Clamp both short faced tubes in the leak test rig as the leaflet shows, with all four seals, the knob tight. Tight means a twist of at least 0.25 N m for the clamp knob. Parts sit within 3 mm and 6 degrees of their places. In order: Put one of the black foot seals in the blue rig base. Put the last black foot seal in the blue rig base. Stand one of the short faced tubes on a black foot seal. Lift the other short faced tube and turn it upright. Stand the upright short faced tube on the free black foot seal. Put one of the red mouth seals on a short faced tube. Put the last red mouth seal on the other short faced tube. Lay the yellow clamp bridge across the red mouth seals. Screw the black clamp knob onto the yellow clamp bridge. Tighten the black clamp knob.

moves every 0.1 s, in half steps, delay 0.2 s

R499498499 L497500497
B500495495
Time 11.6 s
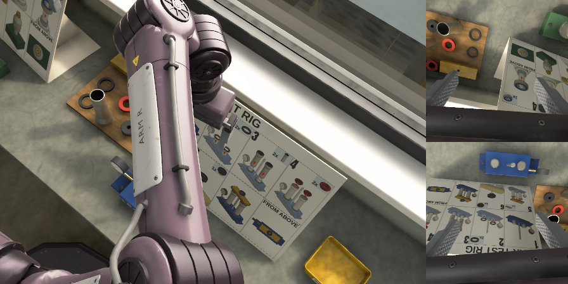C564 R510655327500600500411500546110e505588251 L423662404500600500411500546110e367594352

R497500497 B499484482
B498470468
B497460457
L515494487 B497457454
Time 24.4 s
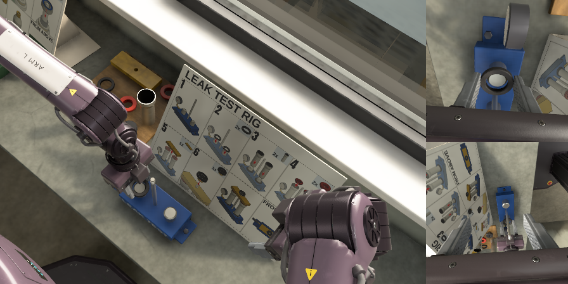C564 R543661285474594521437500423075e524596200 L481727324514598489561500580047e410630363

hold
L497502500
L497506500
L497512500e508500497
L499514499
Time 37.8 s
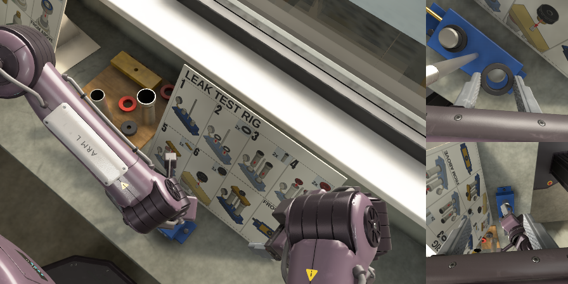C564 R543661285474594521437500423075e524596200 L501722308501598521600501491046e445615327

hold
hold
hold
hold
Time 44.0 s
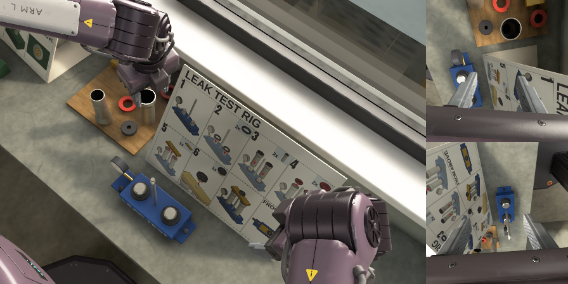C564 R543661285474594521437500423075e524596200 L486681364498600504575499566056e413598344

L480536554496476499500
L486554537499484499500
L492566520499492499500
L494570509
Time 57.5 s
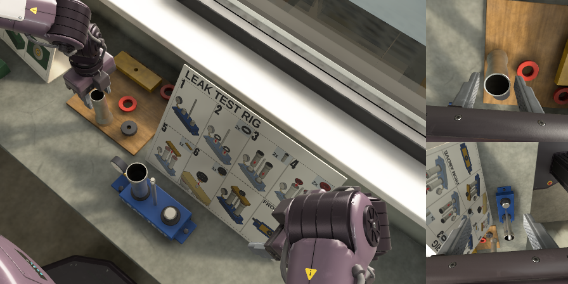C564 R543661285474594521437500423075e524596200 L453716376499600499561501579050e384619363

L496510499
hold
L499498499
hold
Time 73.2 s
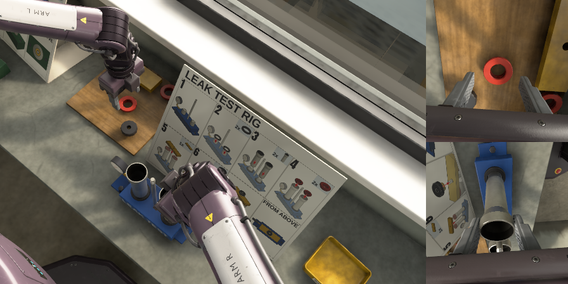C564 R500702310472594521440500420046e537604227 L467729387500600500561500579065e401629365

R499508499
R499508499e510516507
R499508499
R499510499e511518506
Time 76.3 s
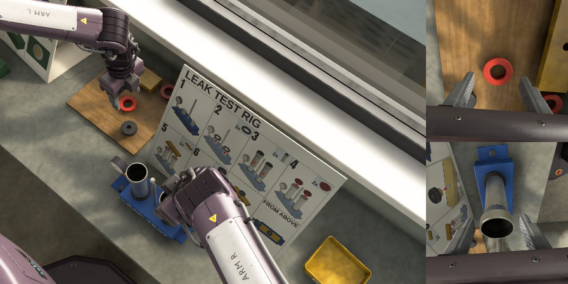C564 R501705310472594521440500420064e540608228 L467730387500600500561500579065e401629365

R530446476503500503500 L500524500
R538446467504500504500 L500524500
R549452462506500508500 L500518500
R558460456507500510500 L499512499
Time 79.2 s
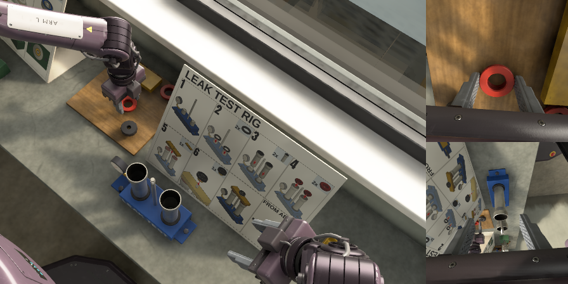C564 R536678284454581537438500422064e537627187 L467738388499600500561500579049e403634366

L497498500500500500490
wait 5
L497500500
hold
hold
L496486499
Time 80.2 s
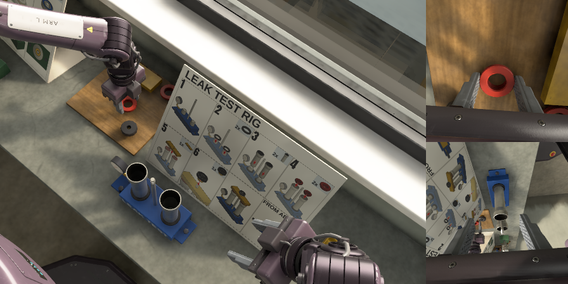C564 R536678284454581537438500422064e537627187 L467738387499600500561501579049e403634366

L496470499
L497452500
L499438499
L499422499
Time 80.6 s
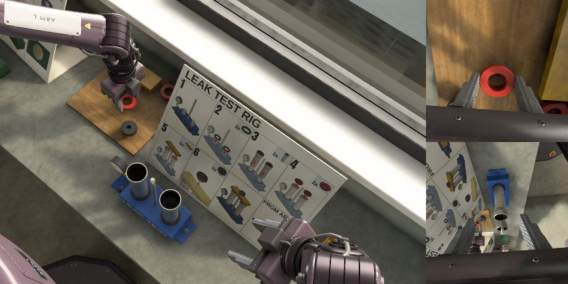C564 R536678284454581537438500422064e537627187 L467733387499600500561500579049e403633366

L497412497
L500414486
L503422472
L504430456e497458483
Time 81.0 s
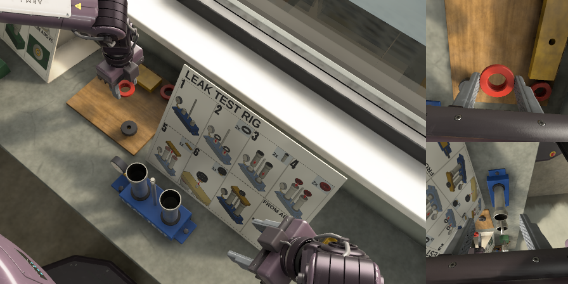C564 R536678284454581537438500422064e537627187 L468714386500600500561500579049e399623364

L505436443e500450477
L507444431e501448473
L508452421e503452475
L507458417
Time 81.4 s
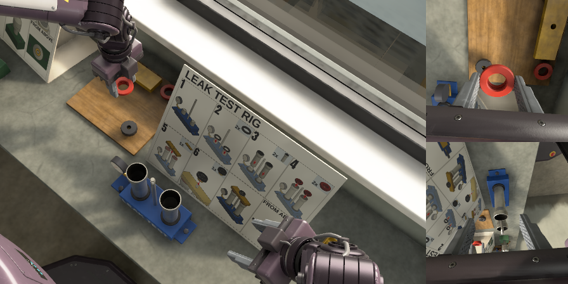C564 R536678284454581537438500422064e537627187 L469701377500600500561500579049e398616361

L508462415e506462475
L512470414
L517476412e520478480
L521486414
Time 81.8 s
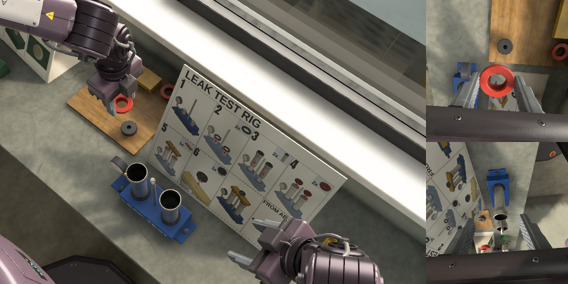C564 R536678284454581537438500422064e537627187 L471692358499600501561500579049e398606356

L524494414
L526498411
L529500414e545496483
L524508428
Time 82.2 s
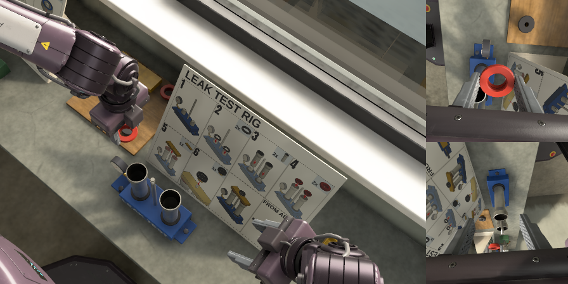C564 R536678283454581537438500422064e537627187 L476690339499600500561500579049e403603352

L515516445
L507526467
L503532486
L500530497
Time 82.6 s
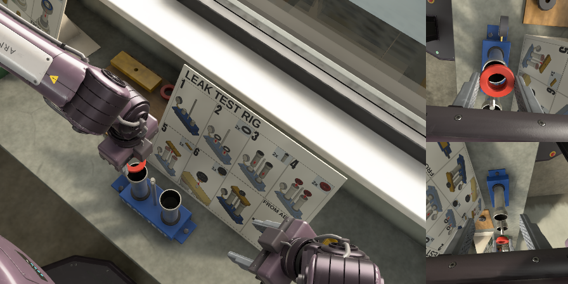C564 R536678283454581537438500422064e537627187 L481693324499600500561500579049e412603349

L500524500
L497512500
hold
hold
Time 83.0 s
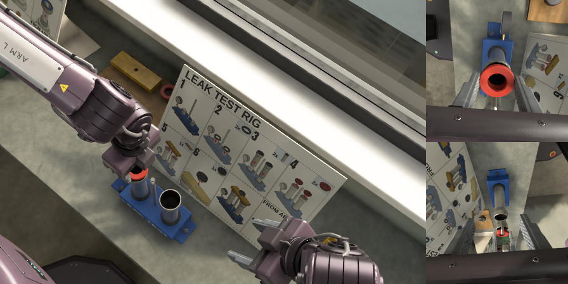C564 R536678284454581537438500422064e537627187 L482699324499600500561501579049e415606350

hold
L497502500
L499506499
L499508499
L497508500
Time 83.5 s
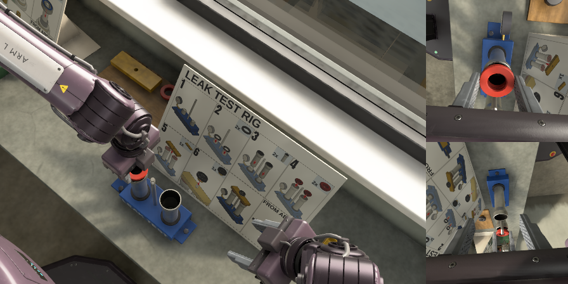C564 R536678283454581537438500422064e537627187 L482699324499600500561501579049e415607350

L497506500
L496506499
L496506499
L497506500
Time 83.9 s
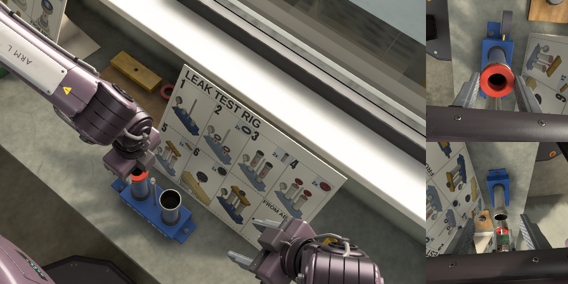C564 R536678283454581537438500422064e537627187 L482701324499600500561501579049e416608350

L497504500
L497504500
hold
L496504499
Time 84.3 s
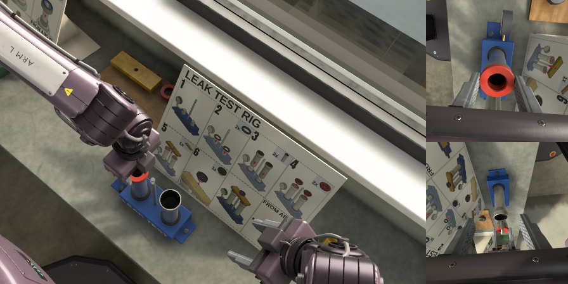C564 R536678283454581537438500422064e537627187 L482702324499600500561501579049e416608351

hold
hold
L496502501500500500515
hold
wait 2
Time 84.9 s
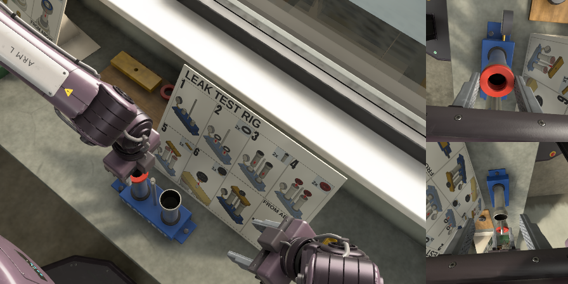C564 R536678283454581537438500422064e537627187 L482703323499600500561501579049e416608351

hold
hold
hold
hold
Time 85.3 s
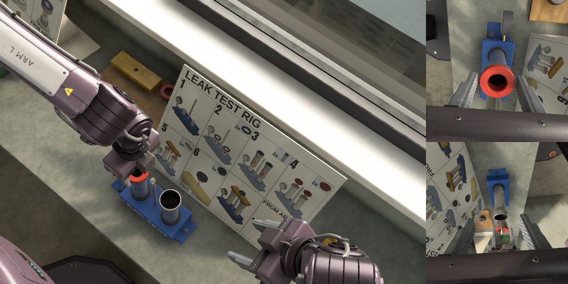C564 R536678283454581537438500422064e537627187 L482703324499600500561501579062e416609351

hold
L497484500
L499468501e491482492
L497456503500498497500
L494452509500494497500
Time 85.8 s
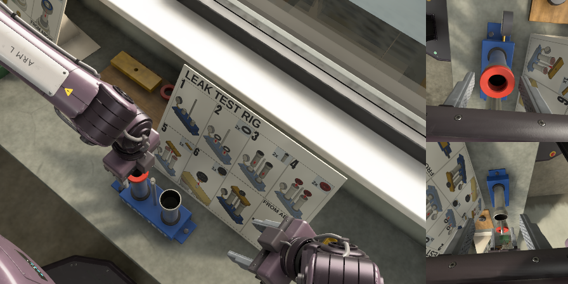C564 R536678283454581537438500422064e537627187 L482702324499600500561501579064e416608351

L490458527500486497500
L487472547499478496500
L485488564497472494500
L482498575497468494500
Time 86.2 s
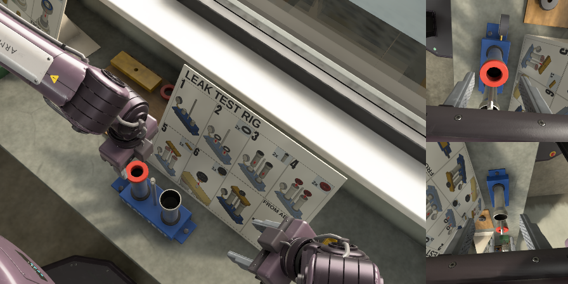C564 R536678283454581537438500422064e537627187 L481692327501600500556500583064e411604350

L483502576497466492500e459512521
L483504574497466492500
L482502572499466493500
L483502571499466493500
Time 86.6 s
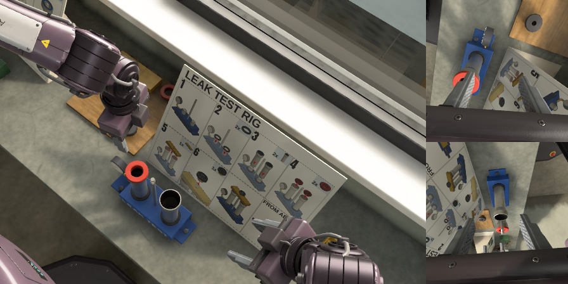C564 R536678284454581537438500422064e537627187 L479691342506600498536500593064e401606355

L490508572500466492500
L499514572500466492500
L507516569500466494500
L516520566500466494500e514516506
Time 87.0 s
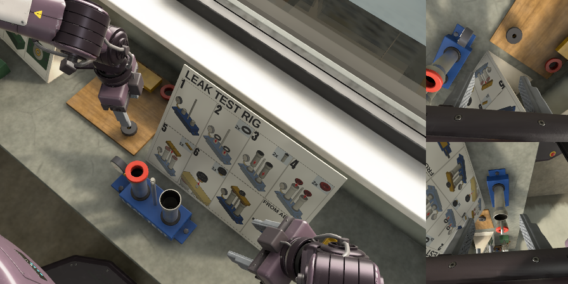C564 R536678283454581537438500422064e537627187 L476693360513599499507500600064e393612360

L523524565501464493500
L524526564503464494500
L524528564503466494500
L523532565504466493500
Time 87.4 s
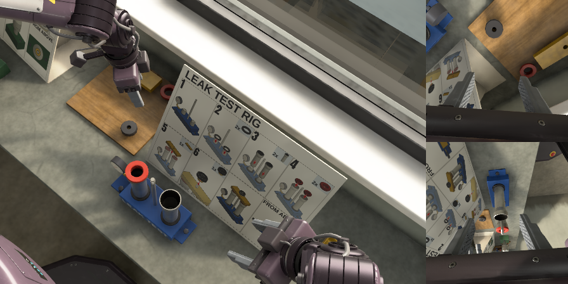C564 R536678283454581537438500422064e537628187 L481698375517599503480500598064e397616361

L523534562504468493500
L524536558503470494500
L524546547501476496500e542530500
L523558539501484496500
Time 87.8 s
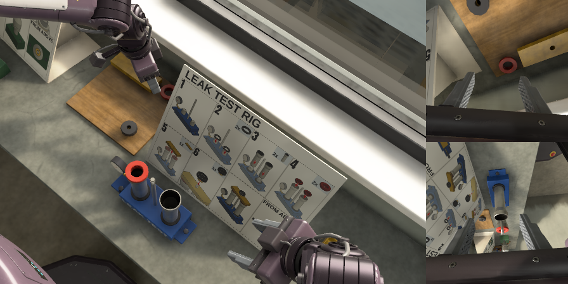C564 R536678284454581537438500422064e537628187 L486704388519598509459500591064e401621363

L520564528503490497500
L517566517501496499500
L513556510
L510546507
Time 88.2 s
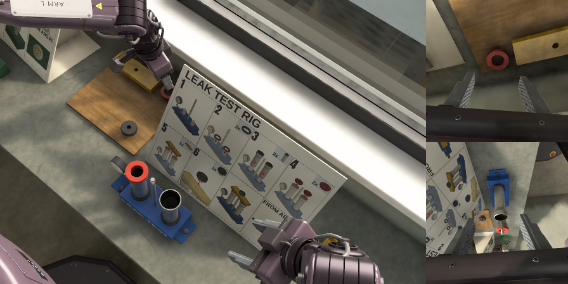C564 R536678284454581537438500422064e537628187 L492717397520597513446500584064e410629363

L507534504
L503524503
L501510501
hold
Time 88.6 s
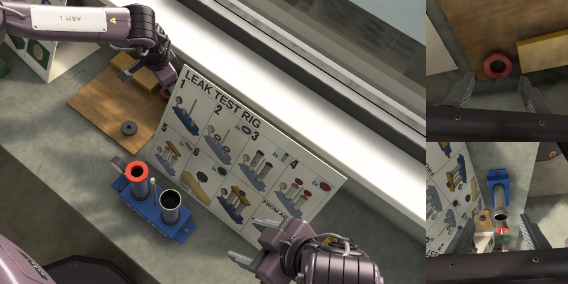C564 R536678284454581537438500422064e537628187 L495728399520597512446500584064e415636362

hold
L496498499500506497493
L494500497500512497500
L494500497501518496500e496494501
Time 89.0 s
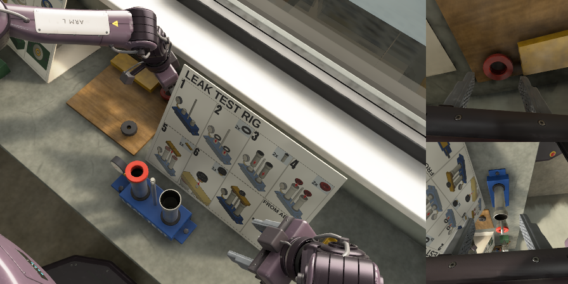C564 R536678284454581537438500422064e537628187 L495729399520597513446500584064e415637362

L497500497501524496500
L497500497501528496500
L497502497501528496500
L496502499501528496500
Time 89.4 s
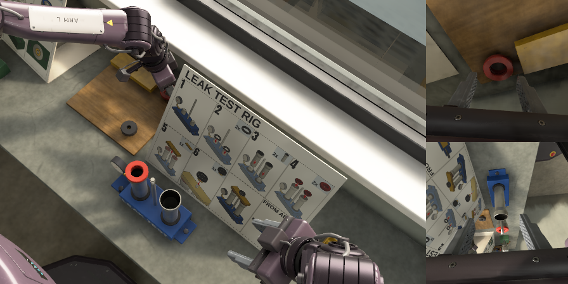C564 R536678284454581537438500422064e537628187 L495730399524597510458501591057e413635363

L494502497501526496500
L494500497503526494500
L496500496500526494500
L497500497501522496500
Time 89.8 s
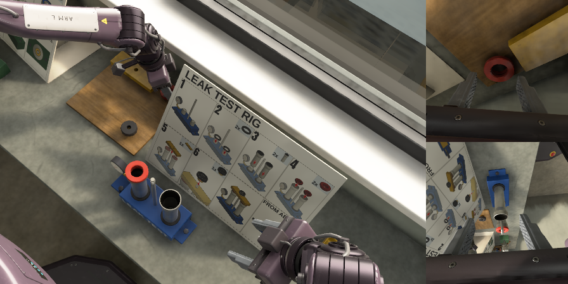C564 R536678284454581537438500422064e537628187 L495730398528596506478500598057e410635364

L496500499500516497500
L496500499
L496500499500502500500
hold
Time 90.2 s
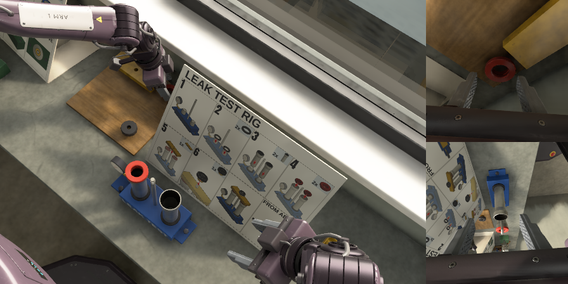C564 R536678284454581537438500422064e537628187 L495731398532595501495500600057e408635365

hold
L500502503
L501506504
L501510504
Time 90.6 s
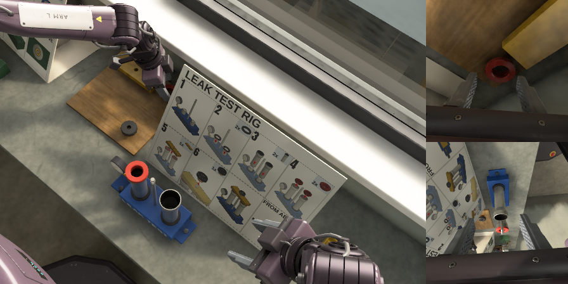C564 R536678284454581537438500422064e537628187 L495731398532595501496500600057e408635365

L501514501
L499516499
L497514500
L497512500
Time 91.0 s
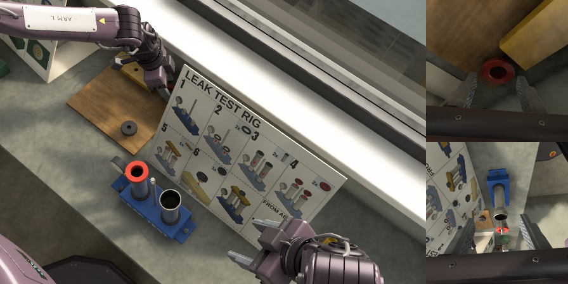C564 R536678284454581537438500422064e537628187 L496733399532595501496500600057e410637364

L499510499
L499508499
L496506499
L496502499
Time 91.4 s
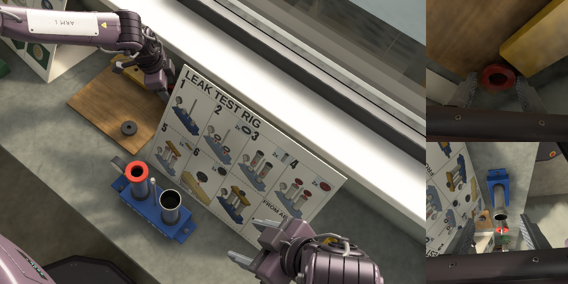C564 R536678284454581537438500422064e537628187 L496736399532595501495500600057e411639364

hold
hold
L499498499501500499460
L497498500501500499460
L497498500500500500460
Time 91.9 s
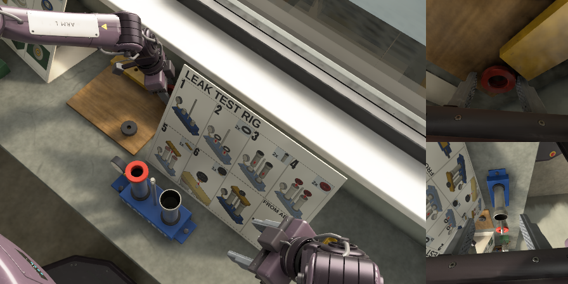C564 R536678284454581537438500422064e537628187 L496737399532595501495500600057e411640365

hold
L497500497500500500490
L496500499500500500490
L496500499500500500490
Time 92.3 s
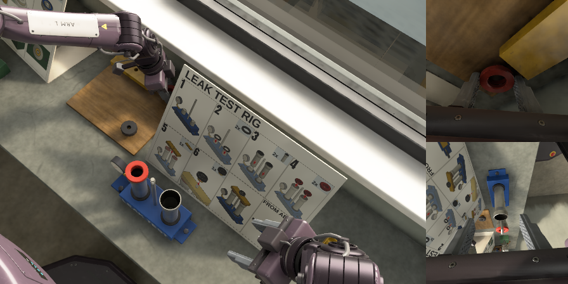C564 R536678284454581537438500422064e537628187 L496737399532595502495500600049e411640365

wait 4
L496490499
L496478496
L496466493
L490460490
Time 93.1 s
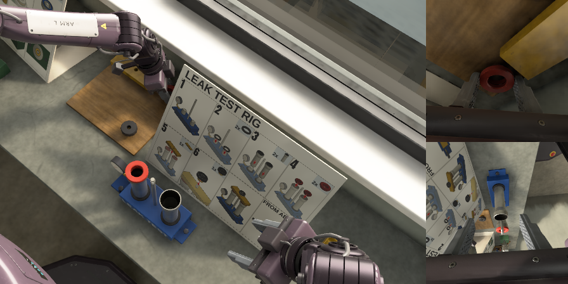C564 R536678284454581537438500422064e537628187 L495736399532595502495500600048e410640365

L482452485500504500500
L473448476499506499500
L463444466499508499500
L455442458500512500500
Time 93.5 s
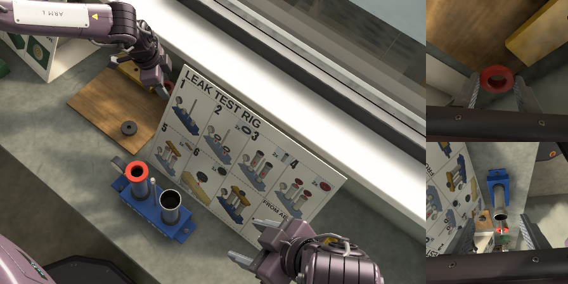C564 R536678284454581537438500422064e537628187 L493727396532595501497500600048e406634365

L450440454499514501500e448458496
L455440449499514501500
L466442444499518501500
L477446435500522500500
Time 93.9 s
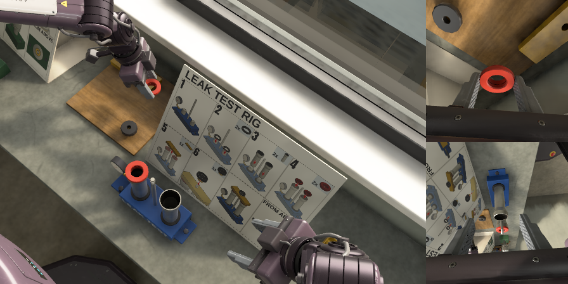C564 R535677284454581537438500422064e537628187 L484714387532595498506500600048e393626365

L491448429500526500500
L498450425499528501500e499470487
L502450424499528501500
L502450421500528500500
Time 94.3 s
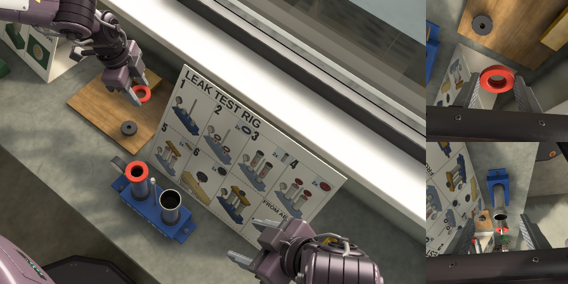C564 R535678284454581537438500422064e537627187 L480703372532595493523500597048e385620364

L504450419499530499500
L504448419497528500500
L511456421499522501500e521470484
L519466424500518500500
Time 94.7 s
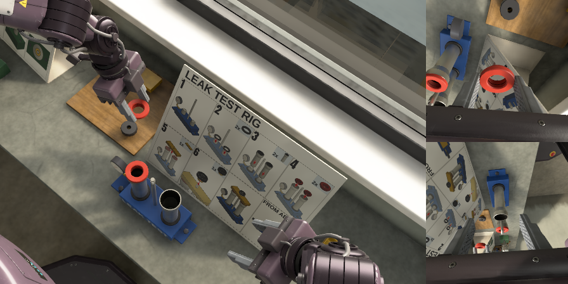C564 R536678283454581537438500422064e537627187 L481692355529595486544500590048e385613361

L529478422500512500500
L539488421
L543494422
L542496423e557490486
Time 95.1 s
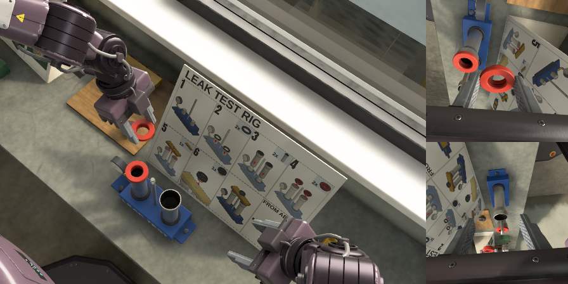C564 R536678283454581537438500422064e537627187 L486685338527595483553500585048e390608358

L539496423
L538498425
L535504431
L528512440
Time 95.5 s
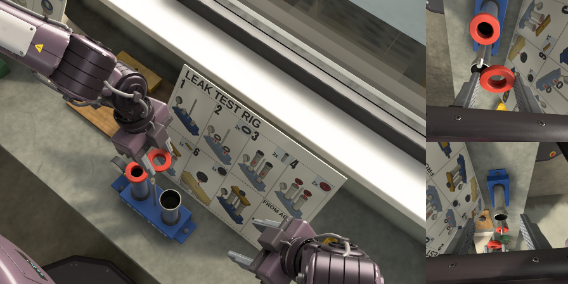C564 R536678283454581537438500422064e537627187 L496685321527595483553500585048e403606354

L518526459e537508489
L507540476
L499546490
L494544497
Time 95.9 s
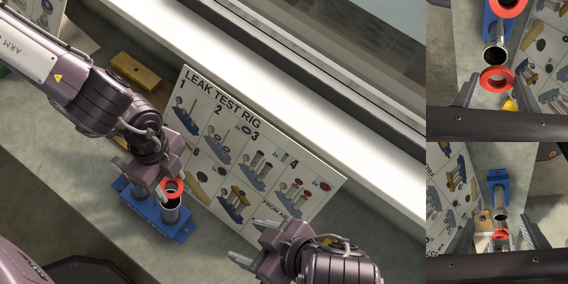C564 R536678283454581537438500422064e537627187 L502689310527595483553500585048e414607351

L494534500
L497522500
L497512497
L496502499
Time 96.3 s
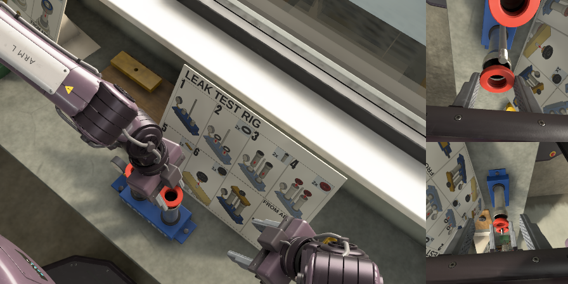C564 R536678284454581537438500422064e537627187 L502698309527595483553500585048e417611352

hold
hold
L497500500
L496502499
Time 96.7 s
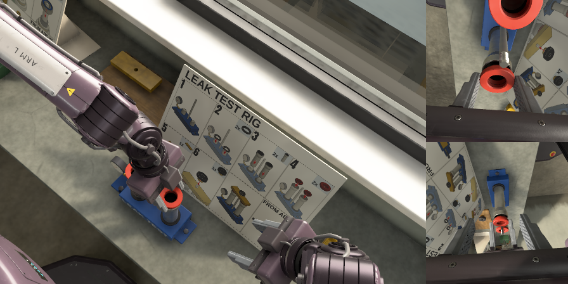C564 R536678283454581537438500422064e537627187 L502699309527595483553500585048e417612353

L496504499
L496506499
L496506499
L497506497
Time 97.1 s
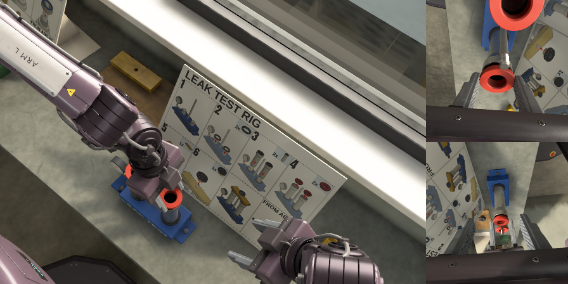C564 R536678283454581537438500422064e537627187 L502700309527595483553500585048e417612353

L499506499
L499504499
L497504500
hold
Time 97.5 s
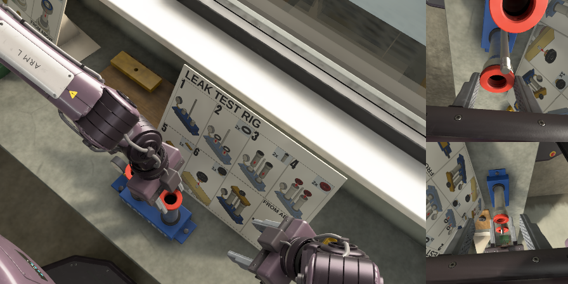C564 R536678283454581537438500422064e537627187 L502702308527595483553500585048e418613353

L496502499
hold
hold
L496500499500500500518
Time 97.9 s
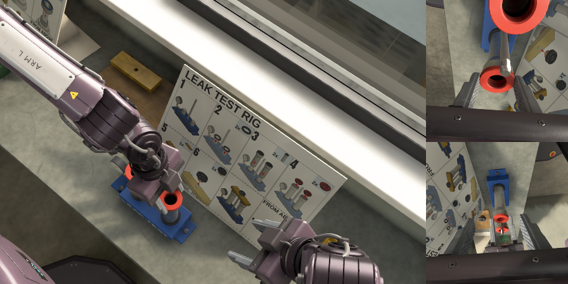C564 R536678283454581537438500422064e537627187 L502702308527595483553500585048e418614353

L496498499e503494497
hold
hold
hold
hold
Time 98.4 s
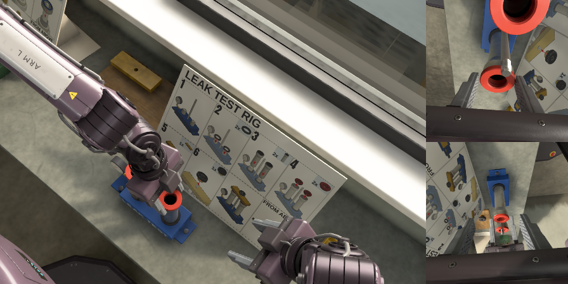C564 R536678284454581537438500422064e537627187 L502702308527595483553500585059e418613353

hold
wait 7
L497486500
L499470499
L497454500
